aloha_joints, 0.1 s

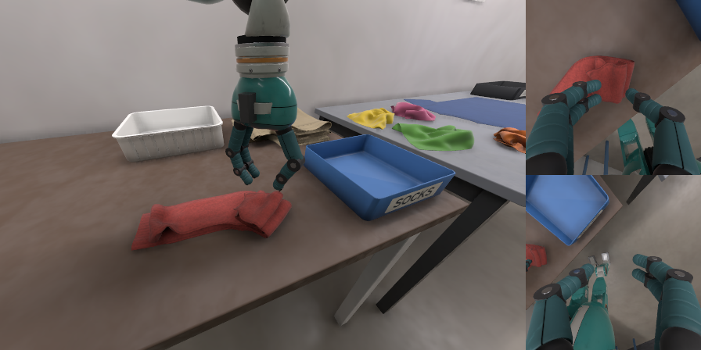R joints 114 86 -95 108 -68 86 -37, 415 -316 281, 0 1 -100, -20 -98 -1, 55, tips 0 -37 145, 12 35 147, -12 35 147. L joints 88 39 -80 98 -93 80 -35, 428 43 89, -2 -2 -100, -38 -93 3, 34, tips 0 26 145, 12 -25 146, -12 -25 146. Torso joints 484. Base. Head 8 35. Camera 195 12 257, 81 11 -57, 14 -99 0
[1.533, 0.677, -1.403, 1.704, -1.623, 1.388, -0.617, 0.27, 0.000, 0.026, 0.145, 0.012, -0.025, 0.146, -0.012, -0.025, 0.146, 1.984, 1.506, -1.661, 1.885, -1.193, 1.504, -0.640, 0.43, 0.000, -0.037, 0.145, 0.012, 0.035, 0.147, -0.012, 0.035, 0.147, 0.484, 0.000, 0.000, 0.000, 0.139, 0.611]

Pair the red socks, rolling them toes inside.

[1.605, 0.573, -1.468, 1.687, -1.681, 1.484, -0.503, 0.28, 0.000, 0.026, 0.145, 0.012, -0.026, 0.146, -0.012, -0.026, 0.146, 1.984, 1.507, -1.661, 1.886, -1.192, 1.503, -0.639, 0.44, 0.000, -0.037, 0.146, 0.012, 0.035, 0.147, -0.012, 0.035, 0.147, 0.484, 0.000, 0.000, 0.000, 0.139, 0.611]
